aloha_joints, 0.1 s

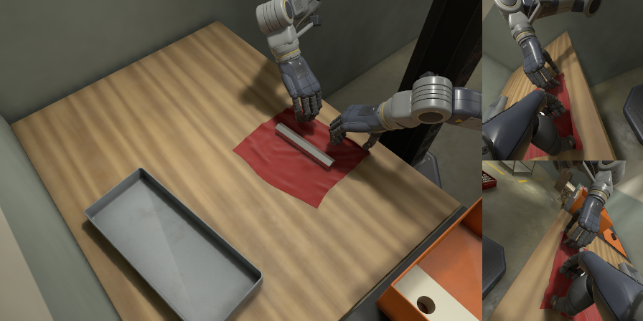R joints 38 35 -60 98 63 -90 -49, 420 -64 854, 1 0 -100, 7 100 0, 45, tips 15 17 124, 21 77 125, 4 77 125, -13 77 122, -28 79 109. L joints 60 51 -90 109 70 -68 -29, 398 90 853, 1 0 -100, -30 95 -1, 45, tips 15 -17 124, 21 -77 125, 4 -77 125, -12 -77 122, -28 -79 109. Torso joints 554. Base. Camera 927 405 1574, -32 -49 -81, -80 60 -5
[1.039, 0.894, -1.567, 1.903, 1.216, -1.195, -0.500, 0.47, 0.015, -0.017, 0.124, 0.021, -0.077, 0.125, 0.004, -0.077, 0.125, -0.012, -0.077, 0.122, -0.028, -0.079, 0.109, 0.666, 0.617, -1.040, 1.714, 1.091, -1.571, -0.851, 0.47, 0.015, 0.017, 0.124, 0.021, 0.077, 0.125, 0.004, 0.077, 0.125, -0.013, 0.077, 0.122, -0.028, 0.079, 0.109, 0.554, 0.000, 0.000, 0.000]

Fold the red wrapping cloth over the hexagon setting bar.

[1.040, 0.878, -1.587, 1.881, 1.203, -1.186, -0.513, 0.48, 0.015, -0.017, 0.124, 0.021, -0.077, 0.125, 0.004, -0.077, 0.125, -0.012, -0.077, 0.122, -0.028, -0.079, 0.109, 0.672, 0.593, -1.052, 1.694, 1.070, -1.555, -0.866, 0.47, 0.015, 0.017, 0.124, 0.021, 0.077, 0.125, 0.004, 0.077, 0.126, -0.013, 0.077, 0.121, -0.027, 0.079, 0.109, 0.554, 0.000, 0.000, 0.000]
